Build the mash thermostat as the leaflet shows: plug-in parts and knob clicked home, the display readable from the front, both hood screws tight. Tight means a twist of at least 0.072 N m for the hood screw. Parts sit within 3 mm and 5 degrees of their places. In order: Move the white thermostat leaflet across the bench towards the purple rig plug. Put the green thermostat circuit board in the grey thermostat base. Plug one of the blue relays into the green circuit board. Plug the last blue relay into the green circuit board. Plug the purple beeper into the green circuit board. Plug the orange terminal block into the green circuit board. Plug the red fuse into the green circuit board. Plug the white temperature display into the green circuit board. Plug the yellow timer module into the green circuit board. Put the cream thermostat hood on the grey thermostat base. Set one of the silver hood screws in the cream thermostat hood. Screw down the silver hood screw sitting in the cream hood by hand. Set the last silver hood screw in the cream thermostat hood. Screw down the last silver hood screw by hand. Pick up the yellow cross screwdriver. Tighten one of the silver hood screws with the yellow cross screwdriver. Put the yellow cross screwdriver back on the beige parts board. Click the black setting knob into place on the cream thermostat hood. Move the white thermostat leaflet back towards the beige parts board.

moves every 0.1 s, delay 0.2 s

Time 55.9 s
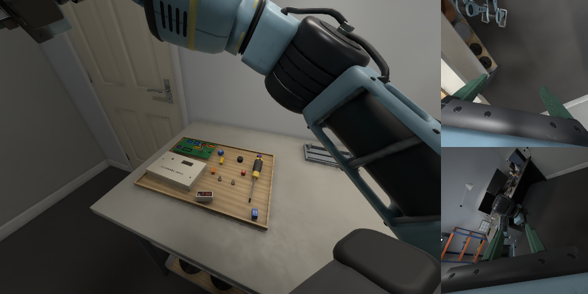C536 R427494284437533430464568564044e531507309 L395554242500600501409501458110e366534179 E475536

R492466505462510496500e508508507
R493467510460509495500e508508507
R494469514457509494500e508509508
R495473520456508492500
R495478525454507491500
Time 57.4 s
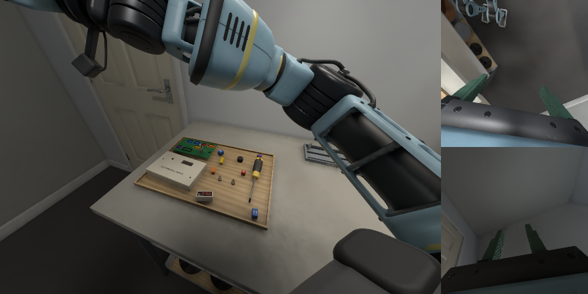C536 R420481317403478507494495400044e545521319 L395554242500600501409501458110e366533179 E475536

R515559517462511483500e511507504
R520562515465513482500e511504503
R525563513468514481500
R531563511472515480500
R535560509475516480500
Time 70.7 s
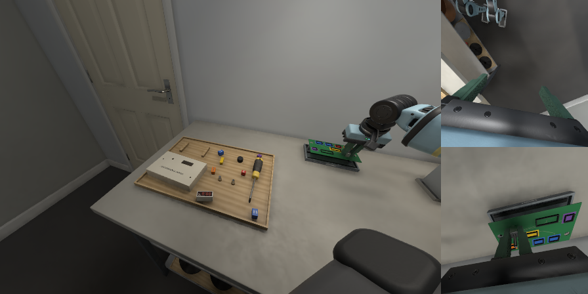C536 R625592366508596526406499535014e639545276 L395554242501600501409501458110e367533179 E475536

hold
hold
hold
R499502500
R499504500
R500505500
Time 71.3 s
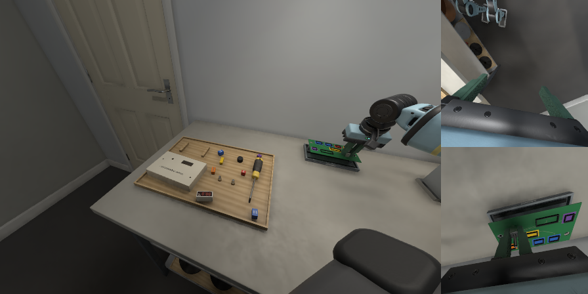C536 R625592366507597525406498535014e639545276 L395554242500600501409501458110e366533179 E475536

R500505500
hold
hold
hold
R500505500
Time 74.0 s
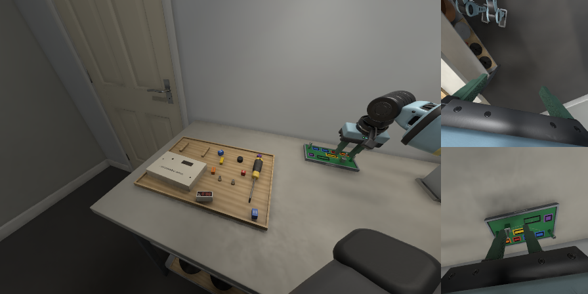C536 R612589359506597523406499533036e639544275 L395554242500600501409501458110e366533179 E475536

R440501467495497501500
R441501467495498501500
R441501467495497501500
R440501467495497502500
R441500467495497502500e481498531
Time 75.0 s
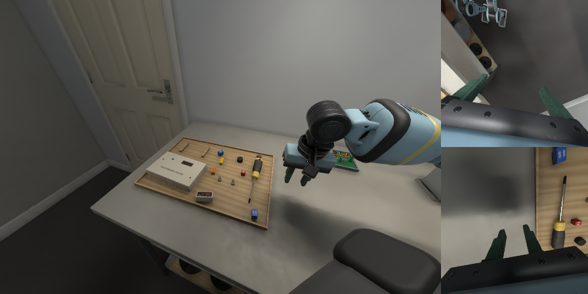C536 R553589325502600509403500524036e626543296 L395554242500600501409501458110e367533179 E475536

R447501471495497501500
R455502475496498502500
R473508485
R489512494
R499510499
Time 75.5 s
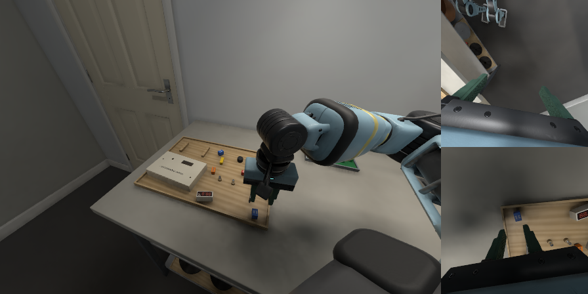C536 R525589309500600501402500520036e602541315 L395554242500600501409501458110e367533179 E475536

hold
hold
hold
hold
R502510500500498499492
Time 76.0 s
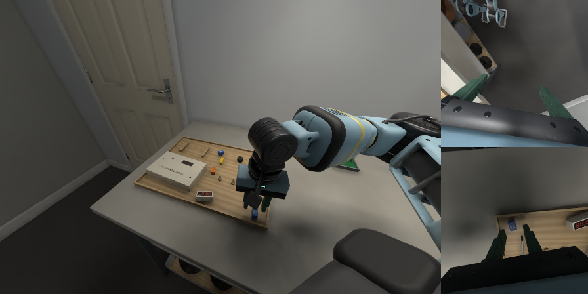C536 R522593307499600500402499520036e600542316 L395554242500600501409501458110e367533179 E475536

R504519499500497499500
R503522499
R501517500
R500510500
hold
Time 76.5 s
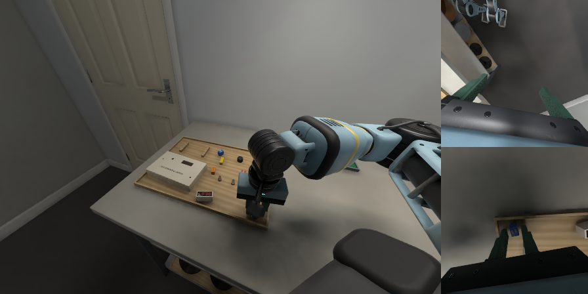C536 R523600307500600500401500517028e600545316 L395554242500600501409501458110e367533179 E475536

hold
R500500500500500500472
hold
hold
hold
hold
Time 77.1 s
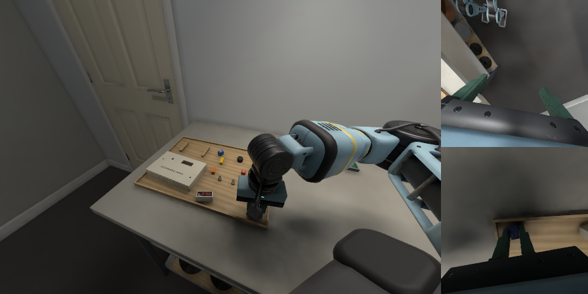C536 R523601307500600500401500517015e600546316 L395554242500600501409501458110e367533179 E475536

hold
R500487500
R501473500e500486500
R503465502e504480498
R508466507499498500500
R521475520499490500500
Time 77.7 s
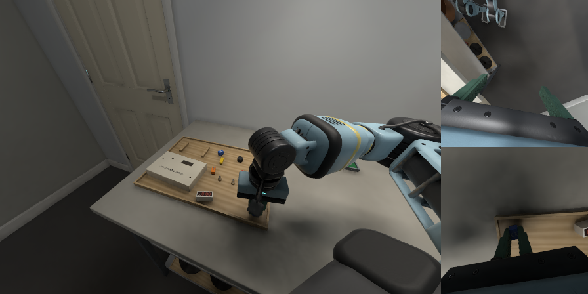C536 R524593307500600500401500517015e601541315 L395553242501600501409501458110e367532179 E475536

R535488532500482500500
R544495541500478500500
R548499544500478500500
R549500545501477500500
R550500546501477500500
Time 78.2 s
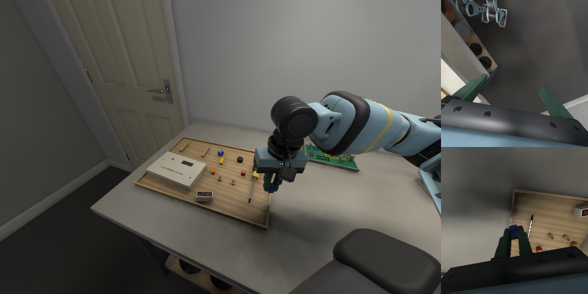C536 R539585322500600499400500491015e616542306 L395554242500600501409501458110e366533179 E475536

R550500546501477500500
R550500546501477500500
R549500546501477500500
R549500546501476500500e503498498
R550500547501476500500e499498501
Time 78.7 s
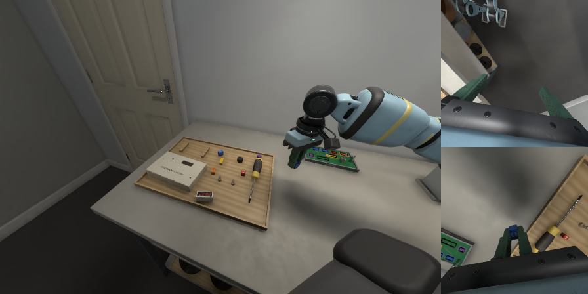C536 R566585347499600499413499451015e625544297 L395554242501600501409501458110e367533179 E475536

R550500547502477499500e495498506
R549501547502477499500e489499511
R547500546502477499500e484498516
R542500541501480499500e480496519
R536500535501483499500
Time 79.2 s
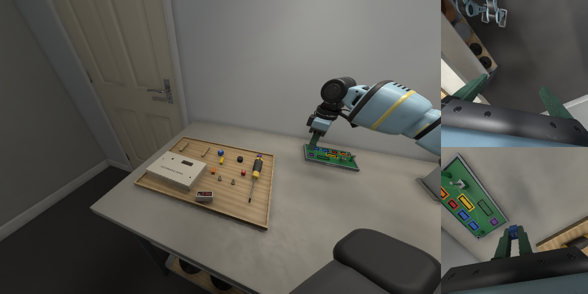C536 R592585371499600499441499419015e621542301 L395554242500600501409501458110e367533179 E475536

R529504530502485499500
R520514521502490499500
R511521512501495499500
R503521506
R500516503
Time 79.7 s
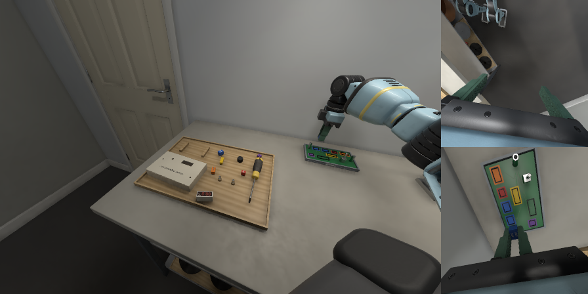C536 R609589386500600500463500407015e611542309 L395554242500600501409501458110e367533179 E475536

R499508501
hold
hold
R500500500500499500500
hold
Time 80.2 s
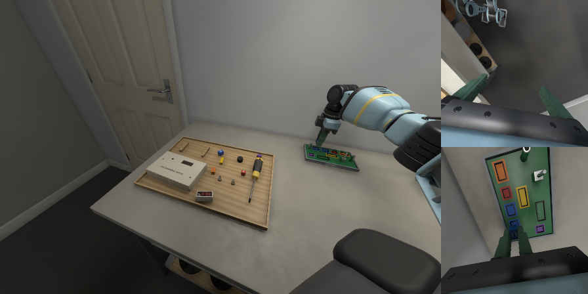C536 R609595387500600500464500407015e611544310 L395554242500600501409501458110e367533179 E475536

hold
R500506499
R499511498499500499500
R500511499
R500509500
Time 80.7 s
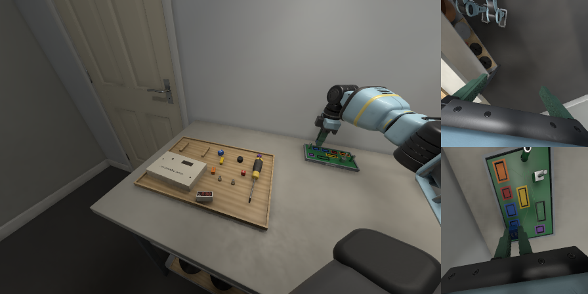C536 R609596387500600500465500406015e611544310 L395554242501600501409501458110e367533179 E475536

R500508500
R500506500
R500503500
R500501500500499500500
R500499500
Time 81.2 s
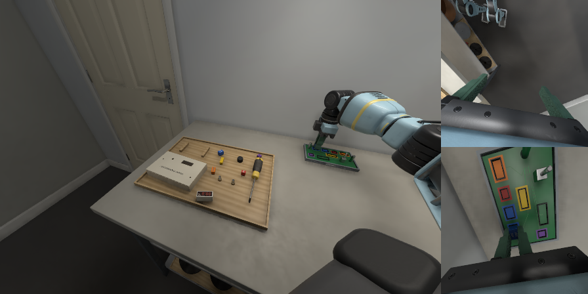C536 R609599387501600499465500406015e611546310 L395554242501600501409501458110e367533179 E475536

R500497500500500500500
hold
hold
hold
hold
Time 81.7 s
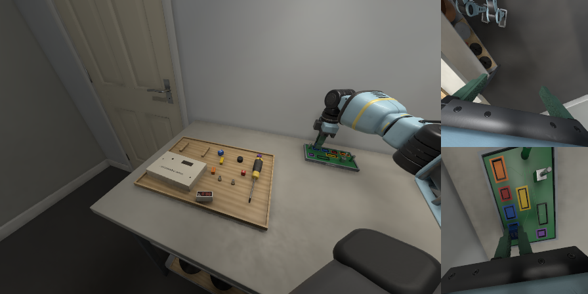C536 R609599387501600499465500406015e611546309 L395554242501600501409501458110e367533179 E475536

hold
R500498500
R500497500
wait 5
R500494500
R500489500
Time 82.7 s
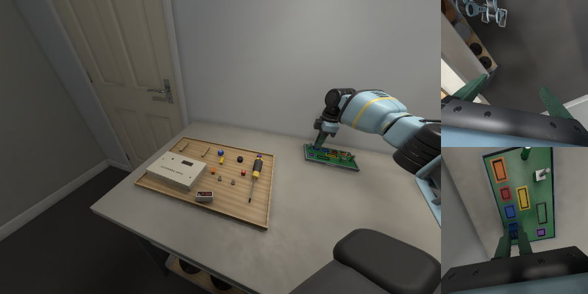C536 R609598387501600499465500406015e611545309 L395554242500600501409501458110e367533179 E475536

R500491500
hold
hold
hold
hold
R500505500
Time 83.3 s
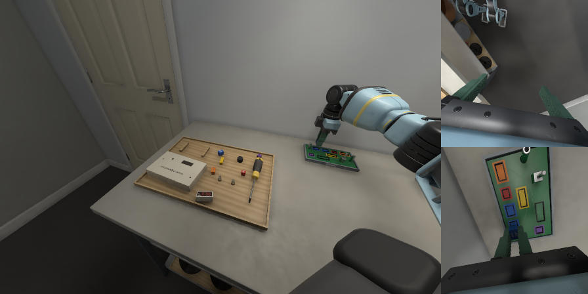C536 R609595387501600499465500406015e611544309 L395554242500600501409501458110e367533179 E475536

R499510500
R500511500
R500509500
R500508500
R500506500
R500501500
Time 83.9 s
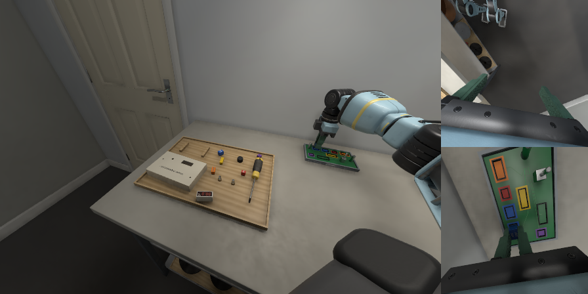C536 R609599387501600499465500406015e611546309 L395554242500600501409501458110e367533179 E475536

R500497500
R500495500
R500494500
hold
hold
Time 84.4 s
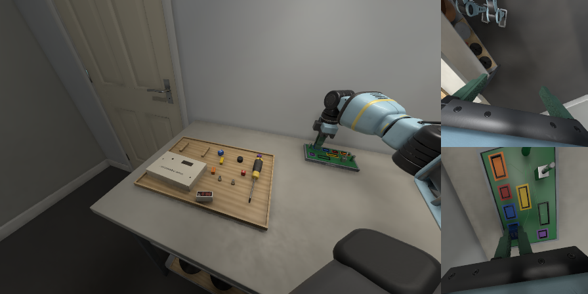C536 R608599387501600499465500406015e611546309 L395554242500600501409501458110e367533179 E475536

hold
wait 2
R500503499
R500506499499500500514
R501505500499500500506
R500502500
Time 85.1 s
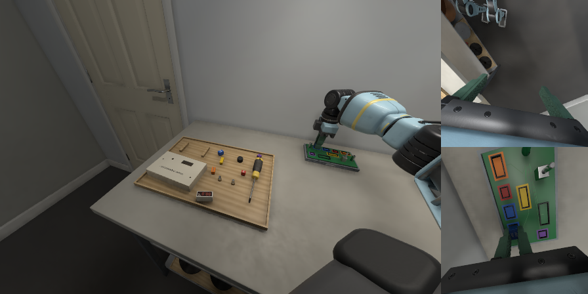C536 R609600387501600499465500406017e611546309 L395554242500600501409501458110e367533179 E475536

hold
hold
hold
R500489500e500492500
R499477500500501500521
R491471499
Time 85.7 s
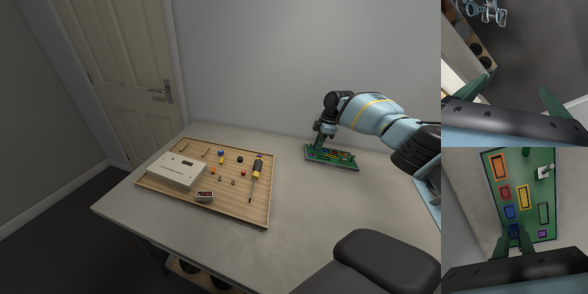C536 R609600387501600499465499406021e611546310 L395554242500600501409501458110e367533179 E475536

R480474498500503500500
R461484497500506500500
R445494496500508500500
R437500495500509500500
R436500495500510500500e485500510
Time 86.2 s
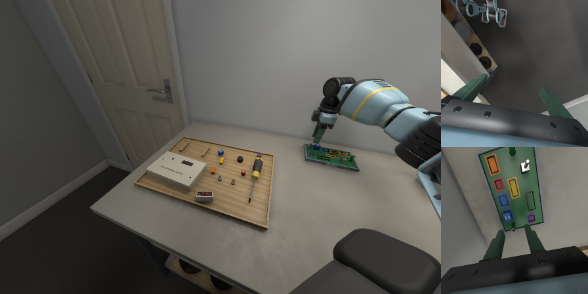C536 R596588386501600499459500409042e610542310 L395554242500600501409501458110e366533179 E475536

R436500494499510501500e480498513
R437500495499509501500e476498514
R437500495500509500500e474500513
R436499495500509500500e469499515
R436500495500510501500e467499514
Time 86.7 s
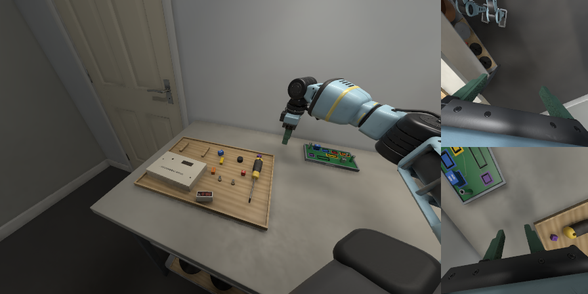C536 R566588383501600499445500416042e602542315 L395554242500600501409501458110e367533179 E475536

R437500495500510501500e464498513
R436499496500509501500
R436500495500509500500
R437501495500510500500
R438500496501509500500
